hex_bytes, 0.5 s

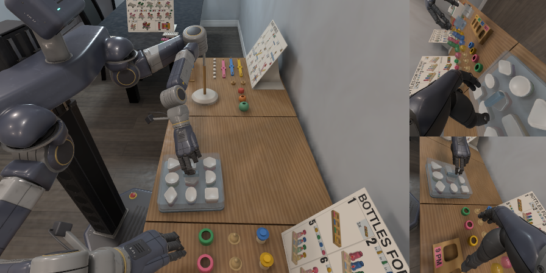R -125 546 186, 0 100 0, 68 0 73, 96, tips 15 -12 123, 21 106 124, 4 106 125, -13 107 122, -28 104 102. L -61 636 543, 28 96 -1, -6 3 100, 60, tips 14 -10 124, 24 -84 126, 6 -84 125, -10 -40 66, -21 -39 59. Camera 759, -1 68 73, 100 2 0

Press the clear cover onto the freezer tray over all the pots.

80080080080080080000080080080080080080080080080080080080080080080051A92F60475B91C6010EC80D84E8017FA7BA8047F97BA802800800800800800800
